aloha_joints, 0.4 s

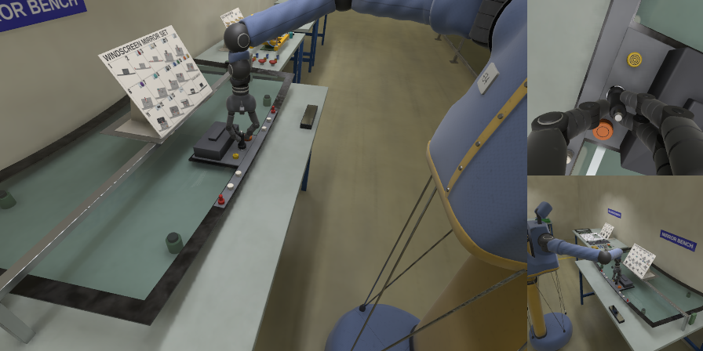R joints 89 55 -104 99 -75 -3 119, 743 -411 102, 1 1 -100, 96 26 1, 11, tips 0 -18 176, 15 16 179, -15 14 178. Torso joints 824. Base. Camera 444 540 701, 17 -76 -63, -98 -22 0
[1.554, 0.962, -1.816, 1.736, -1.308, -0.060, 2.071, 0.07, 0.000, -0.018, 0.176, 0.015, 0.016, 0.179, -0.015, 0.014, 0.178, 0.824, 0.000, 0.000, 0.000]

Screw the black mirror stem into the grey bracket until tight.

[1.554, 0.962, -1.817, 1.737, -1.309, -0.060, 2.070, 0.17, 0.000, -0.025, 0.176, 0.015, 0.024, 0.178, -0.015, 0.024, 0.177, 0.824, 0.000, 0.000, 0.000]
